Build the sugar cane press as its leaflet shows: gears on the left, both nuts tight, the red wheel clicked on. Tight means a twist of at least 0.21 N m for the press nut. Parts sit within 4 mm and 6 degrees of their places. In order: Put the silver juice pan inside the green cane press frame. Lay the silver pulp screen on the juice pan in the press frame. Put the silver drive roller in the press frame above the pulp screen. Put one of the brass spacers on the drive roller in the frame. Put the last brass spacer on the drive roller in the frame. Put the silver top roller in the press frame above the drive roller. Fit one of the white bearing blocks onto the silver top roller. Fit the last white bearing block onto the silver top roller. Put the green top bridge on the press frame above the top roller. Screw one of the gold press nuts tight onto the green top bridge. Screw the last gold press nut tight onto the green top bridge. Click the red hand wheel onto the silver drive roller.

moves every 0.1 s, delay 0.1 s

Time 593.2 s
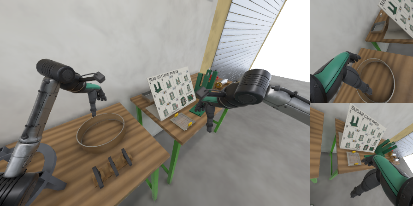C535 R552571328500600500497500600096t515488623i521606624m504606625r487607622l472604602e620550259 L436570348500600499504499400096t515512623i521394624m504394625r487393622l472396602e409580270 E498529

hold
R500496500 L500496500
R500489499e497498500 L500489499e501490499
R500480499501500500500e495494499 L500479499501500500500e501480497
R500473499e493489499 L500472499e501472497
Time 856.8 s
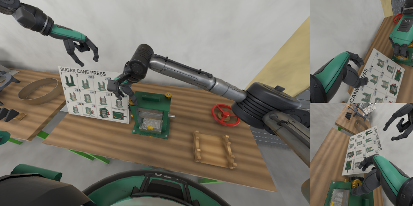C550 R469580328501600500414501551063t518495624i524573625m506573625r490540566l478539559e568551292 L429553358502600502427503432043t516482625i524424625m507424625r490459566l479461559e377530270 E510548

R510501496t498539496e514498497
R501500486t503533494e509499498
R492498481t506523495
R483498483t509516496
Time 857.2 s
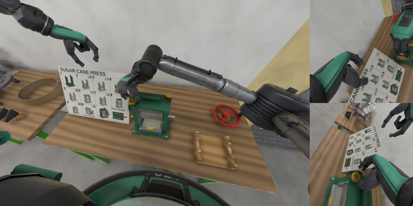C550 R475581327500600500414500552033t509525623i524573625m506573625r490540566l478539559e574551289 L429554358502600501427502432043t516482625i524424625m507424625r490459566l479461559e377530268 E510548

R476497489t513514498
R475497498t519513499
R477498505t524515499
R489500509t525510500
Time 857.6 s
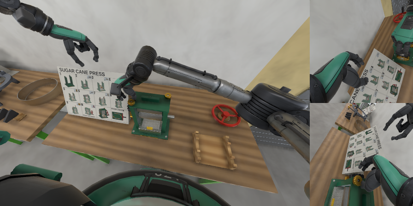C550 R470580326500600500414500551029t499529621i524573625m506573625r490540566l478539559e569550290 L429553358502600501427502432043t516482625i524424625m507424625r490459566l479461559e376530268 E510548

R507499513t509493502
R521499508t497485503
R526500499t493484503
R521502484t492484503
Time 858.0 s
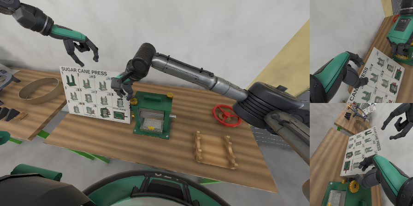C550 R471580330500600500414500551023t523535621i524573625m506573625r490540566l478539559e571550291 L429553358503600501427503432043t516482625i524424625m507424625r490459566l479461559e378530269 E510548

R514504472t495478504
R506504473t501476504
Rt506485502
Rt502498500
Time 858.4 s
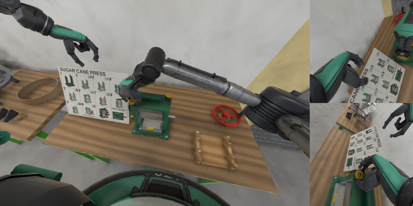C550 R476581323500600500414500551040t513518624i524573625m506573625r490540566l478539559e577552288 L429554358502600501427502432043t516482625i524424625m507424625r490459566l479461559e377530268 E510548

Rt501505500
Rt501508499
hold
hold
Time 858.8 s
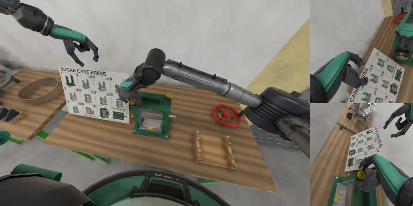C550 R477581322500600500414500551041t515517625i524573625m506573625r490540566l478539559e577552289 L429554358503600501427503432043t516482625i524424625m507424625r490459566l479461559e378530269 E510548

R501498499
R500496501
R497497504
R492499506
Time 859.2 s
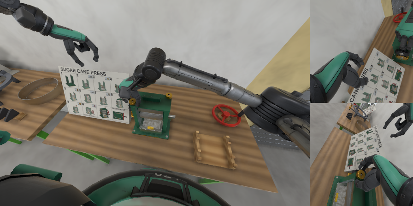C550 R477580323500600500414500551038t515520624i524573625m506573625r490540566l478539559e577552289 L429553358503600501427503432043t516482625i524424625m507424625r490459566l479461559e378530269 E510548

R487500501
R484499497
R482500500t501506500
R483500508t502510500
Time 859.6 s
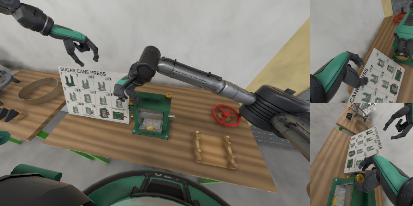C550 R473580323500600500414500551045t514513624i524573625m506573625r490540566l478539559e573551290 L429553358502600501427503432043t516482625i524424625m507424625r490459566l479461559e377530269 E510548

R490500516t500513500e489494504
R500500521t496516499
R511500519t493515498
R520501512t490511499
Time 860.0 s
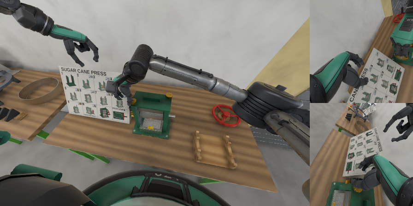C550 R469580327500600500414500551041t527518625i524573625m506573625r490540566l478539559e569550292 L429553358503600502427503432043t516482625i524424625m507424625r490459566l479461559e378530269 E510548

R522501501t486501500
R517502489t486492501
R506502482t488483503
R496501480t494477504
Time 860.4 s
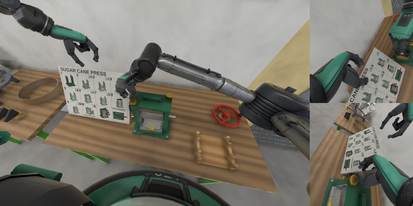C550 R474579327500600500414499552016t513542619i524573625m506573625r490540566l478539559e574550290 L429554358503600501427503432043t516482625i524424625m507424625r490459566l479461559e378530268 E510548

R486502485t498475505
R482502493t505475505
R485503502t512480504
R492504509t519486504
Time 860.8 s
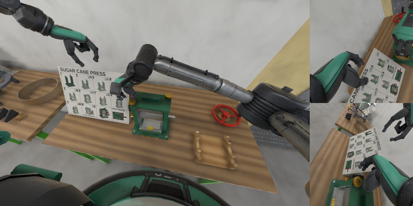C550 R470579325500600501414500551035t492523620i524573625m506573625r490540566l478539559e571550291 L429554358502600501427502432043t516482625i524424625m507424625r490459566l479461559e377530268 E510548

R502504511t523492504
R511503508t524498504
R516502499t524502502
R516501491t523503501
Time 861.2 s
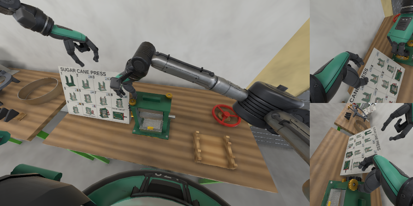C550 R471580330501600500414500551047t506511624i524573625m506573625r490540566l478539559e570550291 L429554358503600501427503432043t516482625i524424625m507424625r490459566l479461559e378530268 E510548

R508500483t519504500
R499500479t514506499
R489500483t509509499
R483500492t496506500
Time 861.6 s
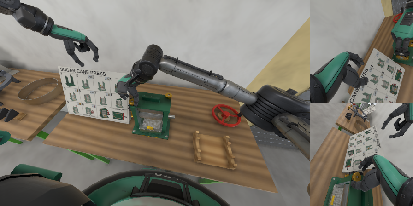C550 R474580325500600500414500551044t528514625i524573625m506573625r490540566l478539559e574551290 L429553358502600501427503432043t516482625i524424625m507424625r490459566l479461559e377530269 E510548

R483500504t489503500
R488500512t487501500
R498500517t490501500e494494503
R507500518t492502500
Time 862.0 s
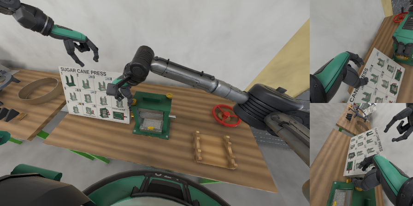C550 R469580325500600500414500551040t524518624i524573625m506573625r490540566l478539559e569551291 L429554358503600501427503432043t516482625i524424625m507424625r490459566l479461559e378530269 E510548

R517500514
R522501507
R521502496t486490501
R516503487t483482502
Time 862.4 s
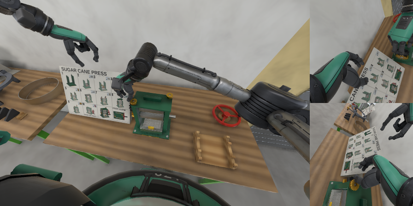C550 R472579329499600500414499552023t524535622i524573625m506573625r490540566l478539559e572550291 L429554358503600501427503432043t516482625i524424625m507424625r490459566l479461559e379530269 E510548

R506502482t484474504
R498501483t486465506
R492501490t491458506
R491501499t496454505
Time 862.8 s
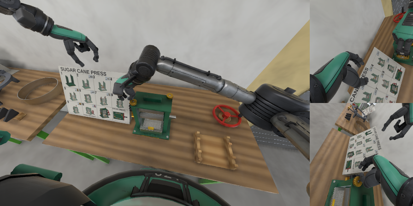C550 R472580324499600501414499552014t509544618i524573625m506573625r490540566l478539559e574551290 L429554358503600501427503432043t516482625i524424625m507424625r490459566l479461559e379530268 E510548

R496503510t499455503
R504504515t499458500
R515505515t502461499
R523506510t500465498
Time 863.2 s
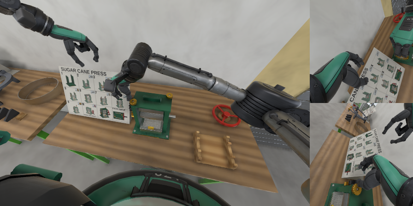C550 R468579327500600500414499551034t511524624i524573625m506573625r490540566l478539559e569550292 L429554358503600501427503432043t516482625i524424625m507424625r490459566l479461559e379530269 E510548

R527506500t498467498
R527506490t495467498
R518506481t496465499
R503502477t505479498
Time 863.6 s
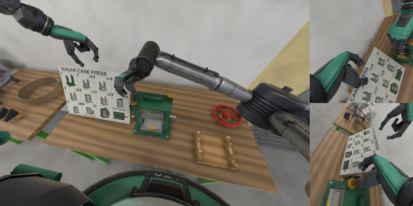C550 R474579328500600500414500552044t508514624i524573625m506573625r490540566l478539559e574550290 L429554358503600501427503432043t516482625i524424625m507424625r490459566l479461559e379530268 E510548

R488499485t503512502
R480500496t502521502
R481501508t502521502
R489500516t501515500
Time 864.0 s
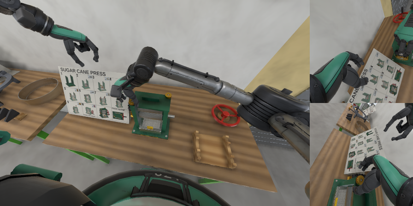C550 R471580323500600500414500551053t514505625i524573625m506573625r490540566l478539559e571552291 L429553358502600501427503432043t516482625i524424625m507424625r490459566l479461559e378530269 E510548

R501499520t499517499
R511499521t494522498
R519500516t489525498e515497498
R523500508t485526498
